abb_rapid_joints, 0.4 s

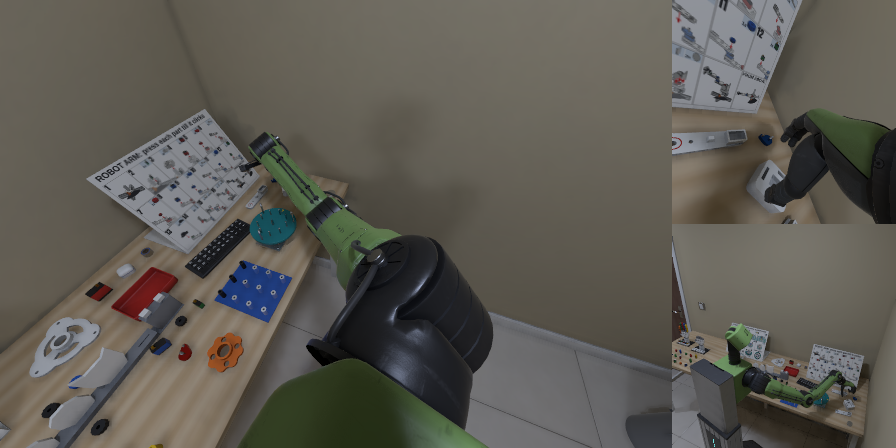R joints 43 32 62 -71 18, 636 -525 91, -5 -21 -98, 81 -59 9, 72, tips 15 4 124, 24 90 125, 7 90 125, -10 40 67. Torso joints 665. Base. Head -58 50. Camera 91 -66 616, 34 -54 -77, -85 -53 0
MoveAbsJ [42.7,31.9,61.7,-71.2,17.6], vmax, fine, tool0;
g_MoveTo 71.6;
Set_thumb [15.1,3.6,124.4];
Set_index [23.7,90.0,125.4];
Set_middle [6.5,90.2,125.0];
Set_ring [-10.0,40.3,66.5];
Set_torso [664.9];
Set_base [0.0,0.0,0.0];
Set_head [-57.9,50.0];

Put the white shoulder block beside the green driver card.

MoveAbsJ [45.0,33.8,50.5,-69.7,21.5], vmax, fine, tool0;
g_MoveTo 71.8;
Set_thumb [15.1,3.0,124.4];
Set_index [23.7,90.0,125.5];
Set_middle [6.6,90.6,125.0];
Set_ring [-10.0,40.5,66.2];
